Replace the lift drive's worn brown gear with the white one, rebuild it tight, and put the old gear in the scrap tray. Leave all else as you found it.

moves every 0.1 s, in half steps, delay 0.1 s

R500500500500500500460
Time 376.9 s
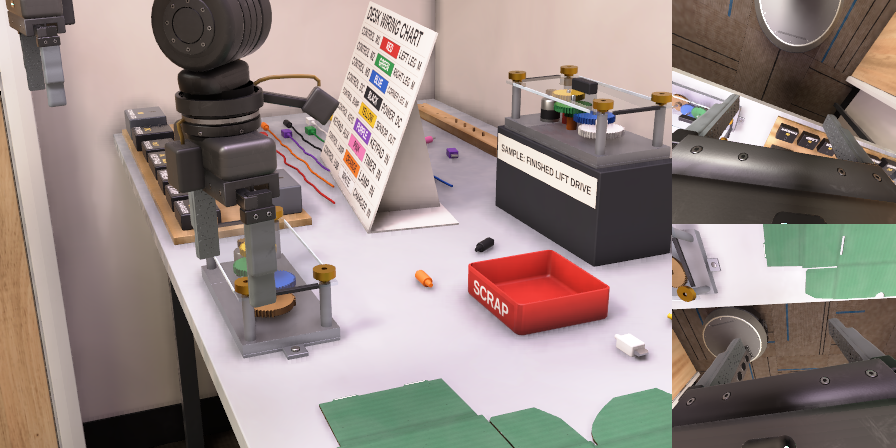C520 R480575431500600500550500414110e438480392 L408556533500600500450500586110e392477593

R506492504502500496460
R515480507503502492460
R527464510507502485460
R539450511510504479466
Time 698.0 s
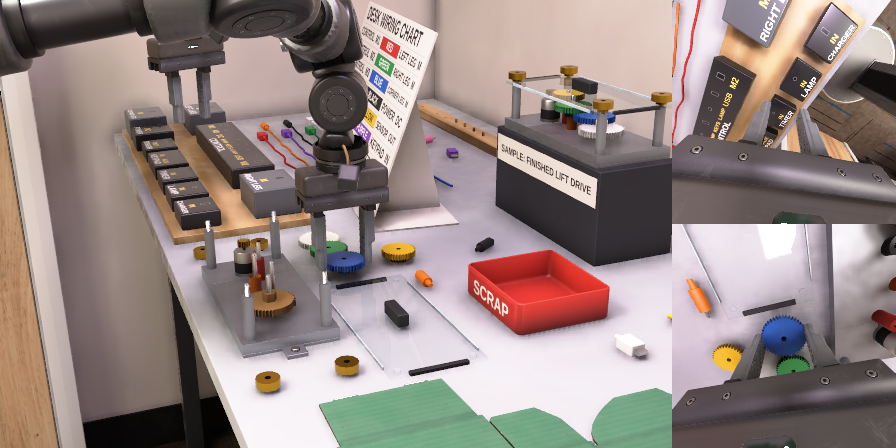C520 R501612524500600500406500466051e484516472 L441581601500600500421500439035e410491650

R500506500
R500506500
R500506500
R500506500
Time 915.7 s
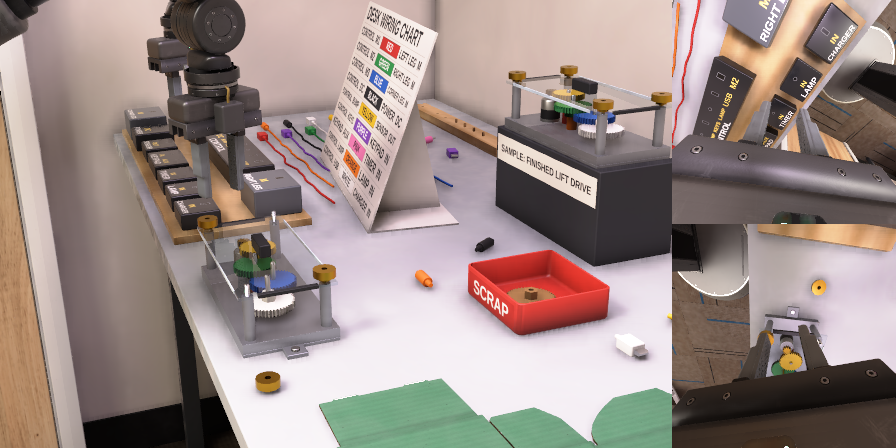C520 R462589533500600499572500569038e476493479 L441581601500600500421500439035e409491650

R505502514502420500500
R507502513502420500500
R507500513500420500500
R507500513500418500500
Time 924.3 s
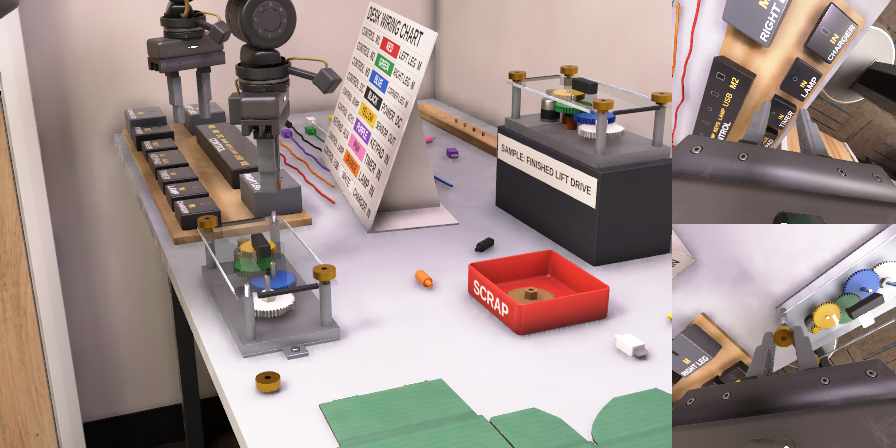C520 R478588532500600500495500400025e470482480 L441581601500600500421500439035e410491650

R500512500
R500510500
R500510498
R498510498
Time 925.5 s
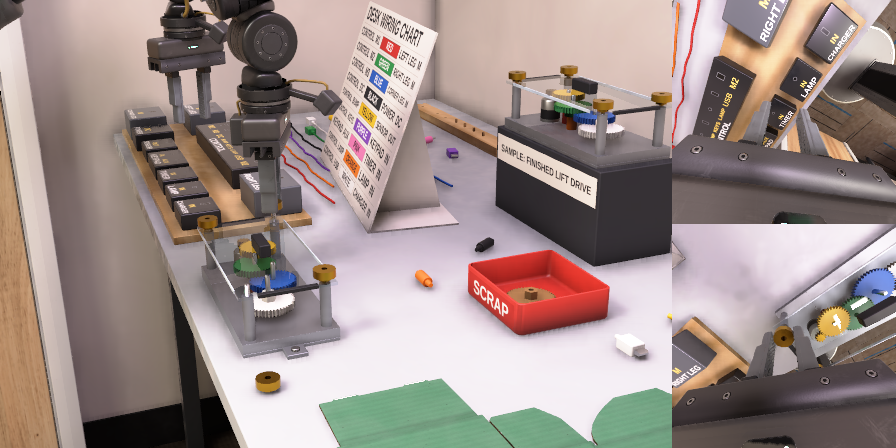C520 R478595532500600500495500400025e473487482 L441581601500600500421500439035e410491650

R498510500
R498508500
R498506502
R498500500
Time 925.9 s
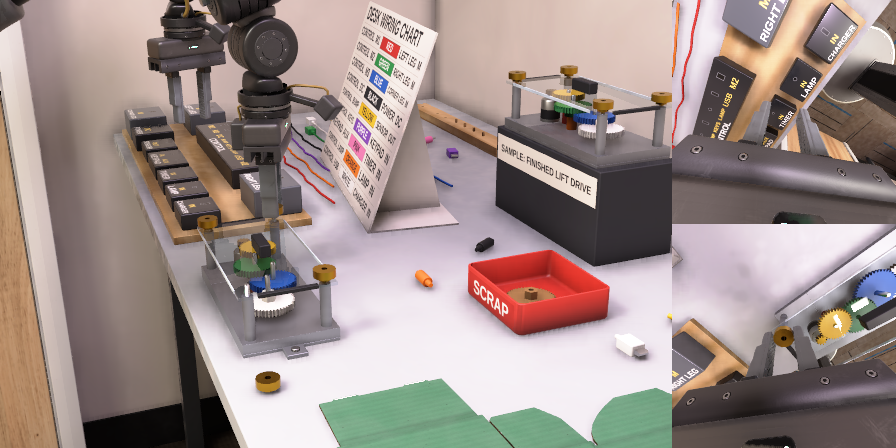C520 R478596532500600500495500400025e473488482 L441581601500600500421500439035e410491650

hold
hold
hold
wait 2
R498500502500510500500
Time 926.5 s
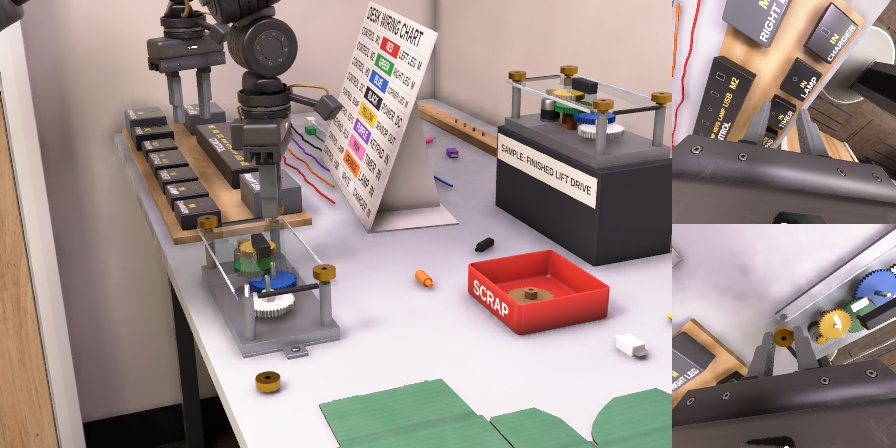C520 R478596532500600500495500400025e473488482 L441581601500600500421500439035e410491650

R498500502500530500500
R498502502500556500500
R498502502500582500500
R498502502502600500500
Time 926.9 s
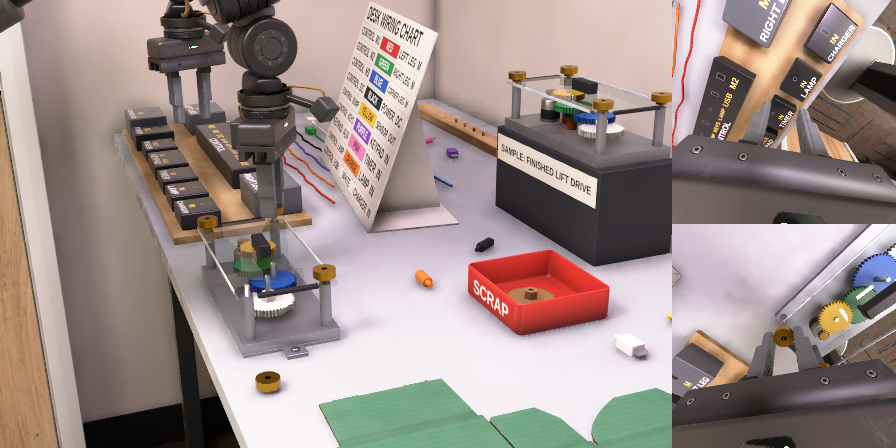C520 R478596532500600500468500405025e474490482 L441581601500600500421500439035e410491650

R498502500502604500500
R498500500502606500500
R498502500500606502506
R498502500500606502500
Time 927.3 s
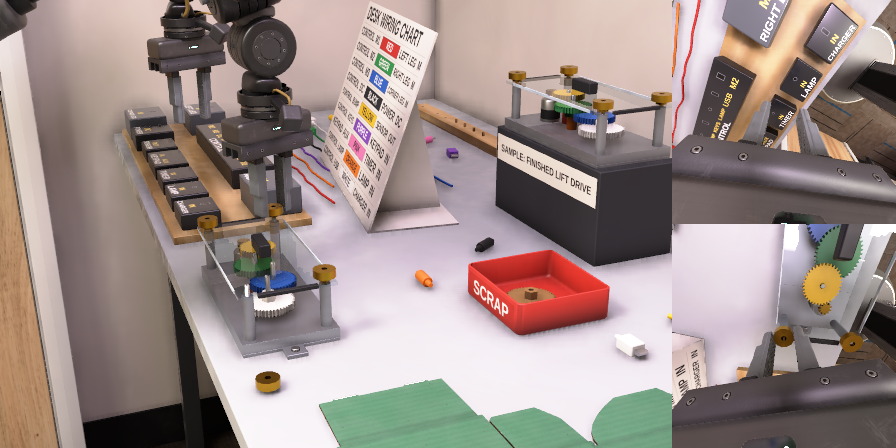C520 R478596532501600500418501443025e476493480 L441581601500600500421500439035e410491650

R496502500500606500500
R496502500500606500500
R496500500502606500500
R496502498502606502500
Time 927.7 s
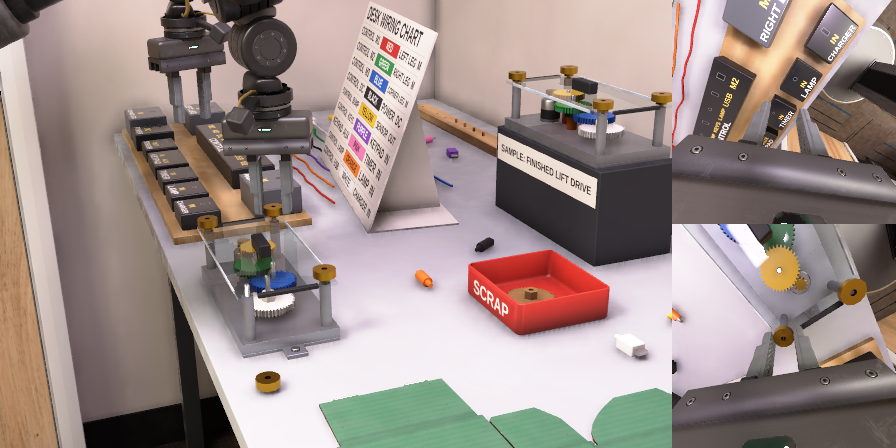C520 R479596532501600500401501515025e478497478 L441581601500600500421500439035e410491650

R496502498500606502500
R494502500500606502500
R494502500500606500500
R494502500500604502500
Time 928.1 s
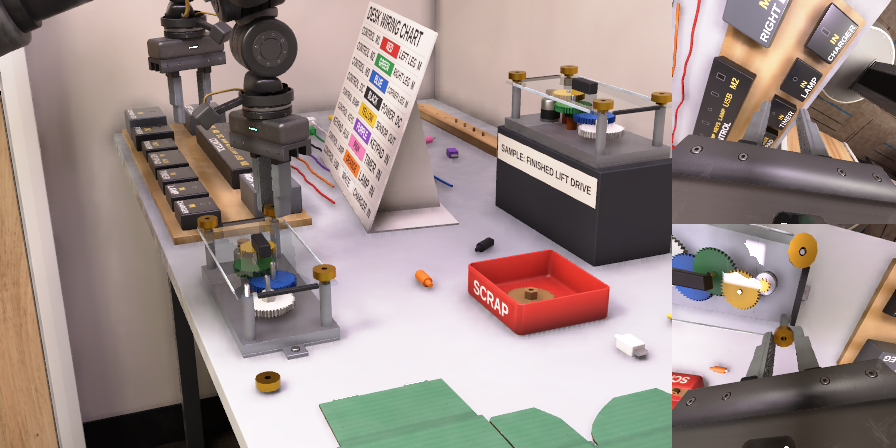C520 R479596532501600500438500578025e480501476 L441581601500600500421500439035e410491650

R494500500500606502500
R494500500500606502500
R496502502500606500500
R496502502500606500500
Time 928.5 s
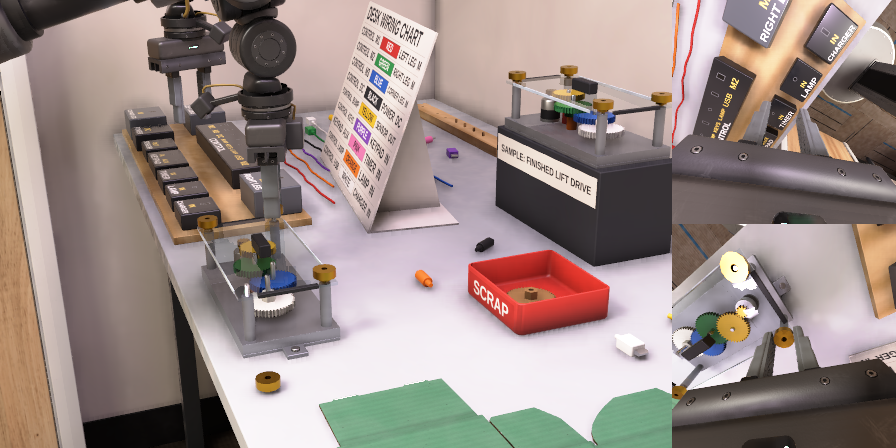C520 R478596532500600500516500599024e481506475 L441581601500600500421500439035e410491650

R498502500502606500506
R498502500502606502500
R498502500500606502500
R498502500500606500500
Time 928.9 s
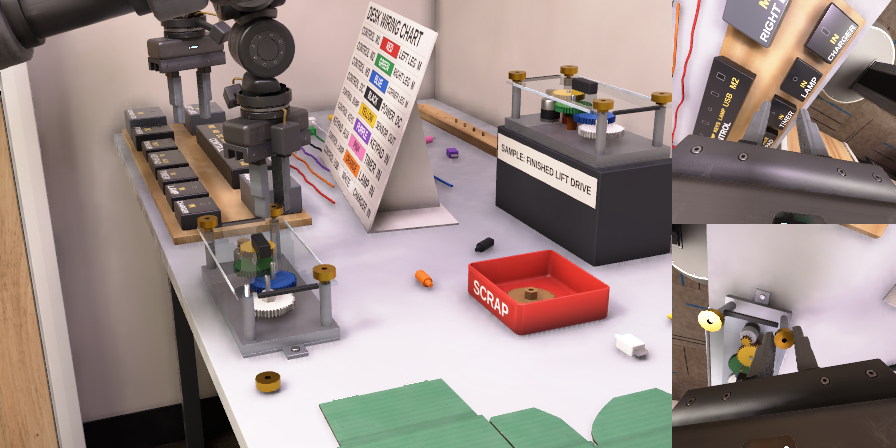C520 R478596532501600500573500568024e482509474 L441581601500600500421500439035e409491650

R498502498500606500500
R496502498500606502500
R496500498500606502500
R496502498502606502500
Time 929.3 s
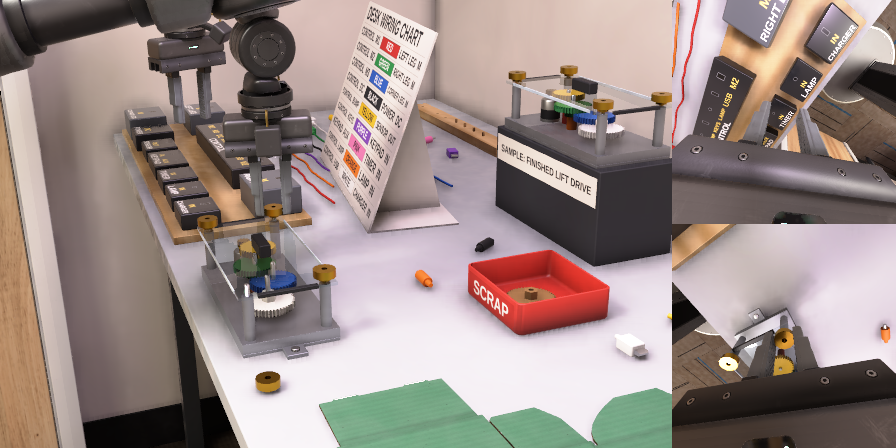C520 R478596532501600500600499501024e483513474 L441581601500600500421500439035e410491650

R496502498502602502500
R494502498500586502500
R494502498500562502500
R494502498500532502500
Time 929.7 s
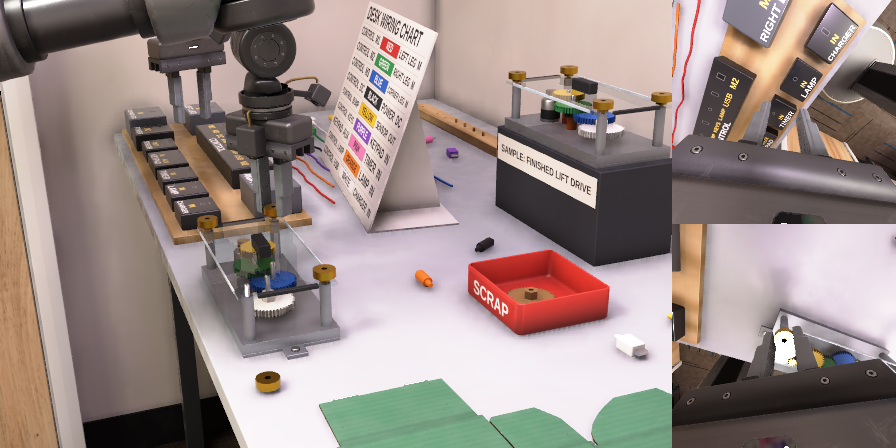C520 R479596532501600500577500437024e484516474 L441581601500600500421500439035e410491650

R494502498500512502500
hold
hold
R498498500500500500500
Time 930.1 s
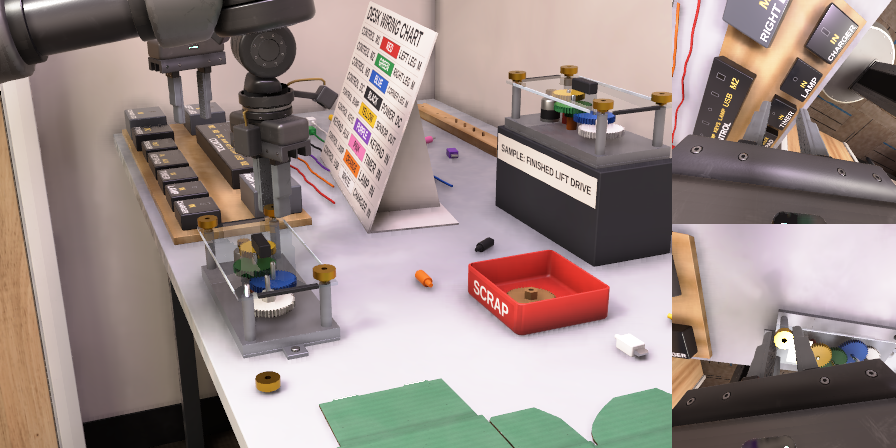C520 R479596532501600500567500426024e484517474 L441581601500600500421500439035e410491650

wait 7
R498500500500500500514
R498500500500500500508
hold
hold
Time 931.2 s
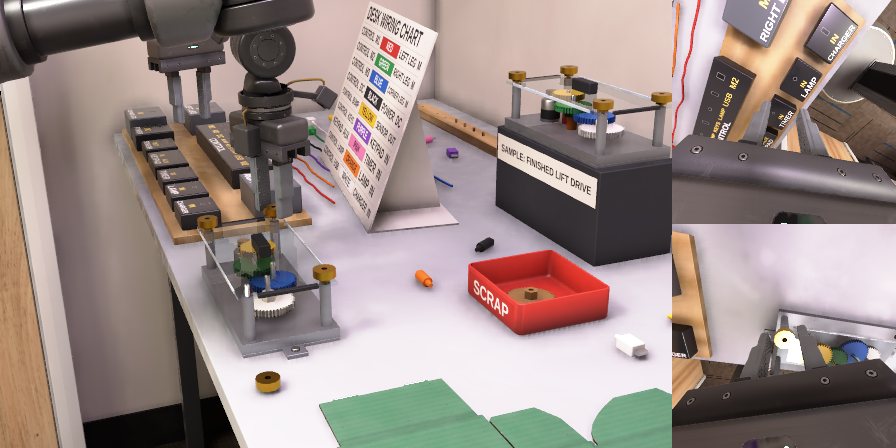C520 R479596532501600500567500426037e484517474 L441581601500600500421500439035e410491650

hold
R500500500500484502500e498486500
R496500498500462502500e492464505
R496500500500434500500e485436509
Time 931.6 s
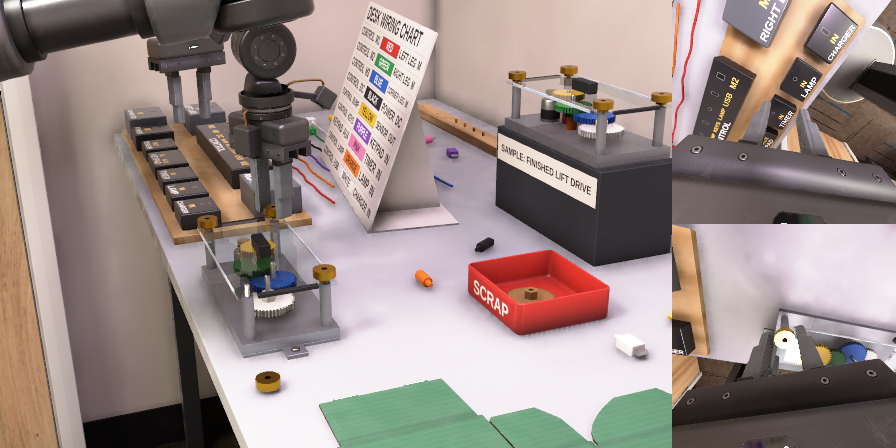C520 R478597532500600500573500431032e484516474 L441581601500600500421500439035e410491650

R496500498500410500500e483438511
R500498500500396500500e489460509
R500500500500390500500e494478506
R500502500500390500500e494484504
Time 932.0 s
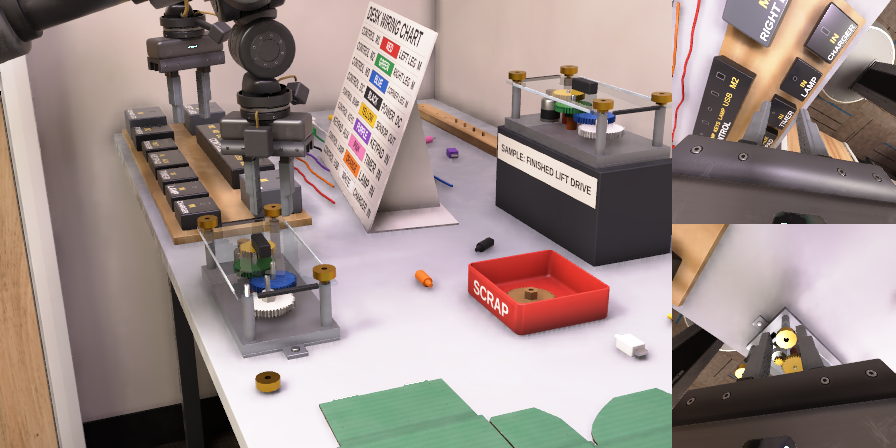C520 R478597532500600500599500489032e481505475 L441581601500600500421500439035e409491650

R500500498500390500500e494484502
R500498500500390500500e494484502
R500498500500390500500e498492502
R500500500500390500500
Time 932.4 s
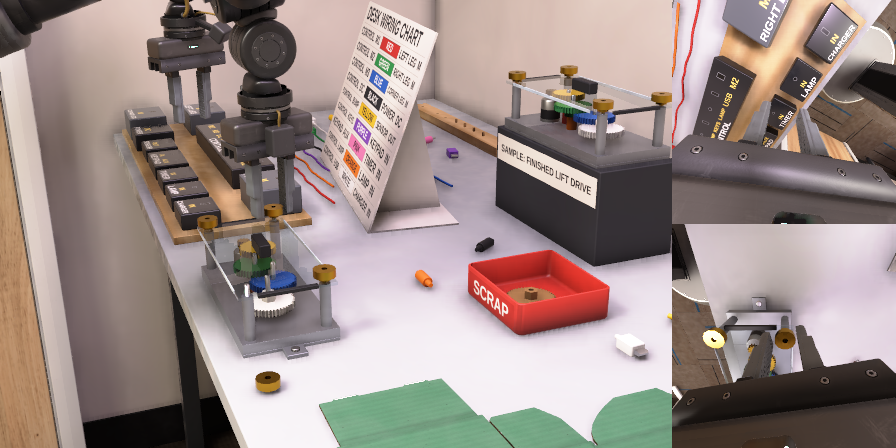C520 R478597532500600500571500570032e480501477 L441581601500600500421500439035e410491650

R502500500500392500500
R502500500500390500500
R500498500500390500500
R498498500500390500500
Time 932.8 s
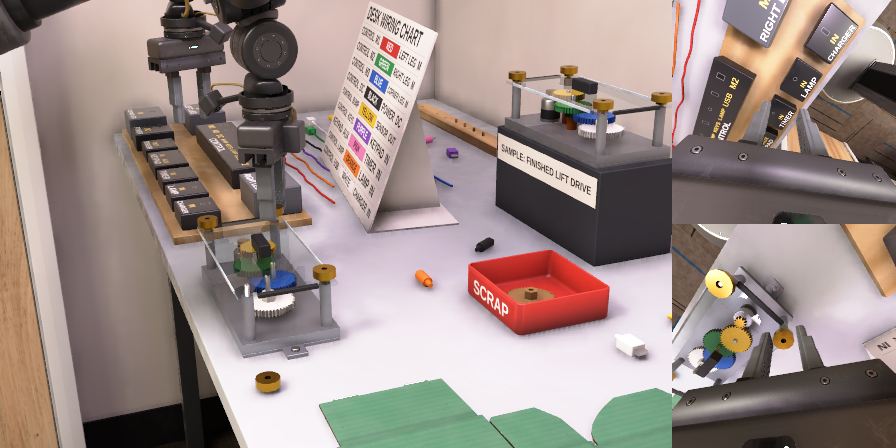C520 R478597532500600500511500599032e479500477 L441581601500600500421500439035e410491650

R498500498500388500500e490480507
R500500500500390500500e490478507
R500498500502392500500e490480507
R500498500502390500500
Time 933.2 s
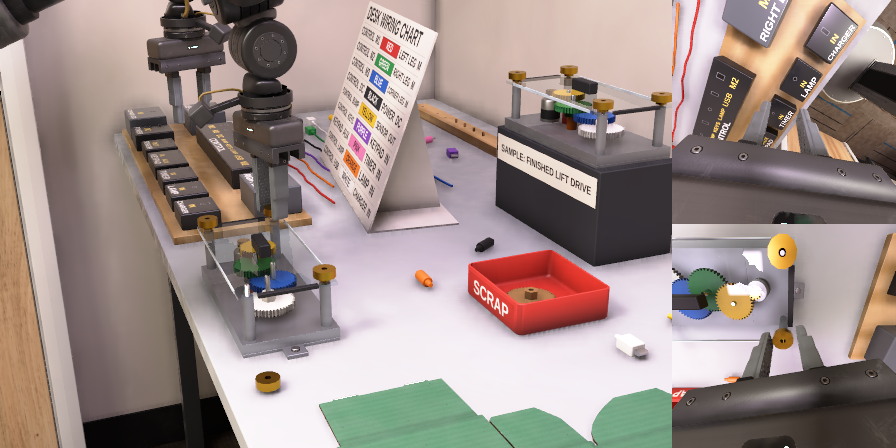C520 R478597532500600500438500578032e478497478 L441581601500600500421500439035e409491650

R500500498500388500500
R500500500500388500500
R500500500500390500500
R500498500500390500500e489480511
